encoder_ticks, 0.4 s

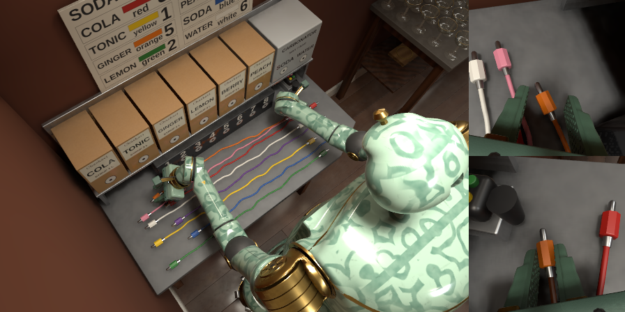R joints 29 3 -15 56 -4 -90 111, 533 -329 18, 26 -59 -77, -92 -40 0, 18. L joints 23 -1 -8 72 -8 -95 101, 520 309 53, 31 57 -76, 88 -48 0, 39. Torso joints 479. Base. Camera 54 369 1212, 33 -27 -90, -61 -79 2
2382,2086,1881,2688,2002,1027,3314,18,2304,2034,1958,2871,1958,973,3194,39,479,0,0,2048

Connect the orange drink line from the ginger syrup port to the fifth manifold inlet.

2382,2086,1881,2688,2002,1027,3314,0,2313,2058,1931,2801,1952,1055,3187,39,479,0,0,2048
